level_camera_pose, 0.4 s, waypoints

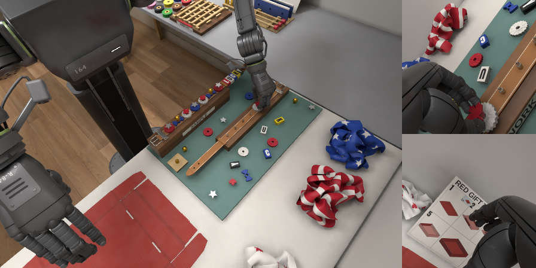R -198 322 92, 0 100 0, 67 0 -74, 81, tips 13 -10 103, 18 89 104, 3 89 105, -11 90 102, -24 88 86. L 142 657 555, 0 100 1, -46 0 89, 14, tips 12 -25 104, 20 -51 106, 6 -51 106, -8 -35 49, -18 -34 45. Base. Camera 723, -8 83 55, 100 9 0
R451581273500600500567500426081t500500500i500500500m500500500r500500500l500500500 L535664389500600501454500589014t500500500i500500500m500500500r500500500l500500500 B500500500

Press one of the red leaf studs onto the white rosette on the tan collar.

L535665389500600501454500589000t502488497i499507498m499507497r500499499
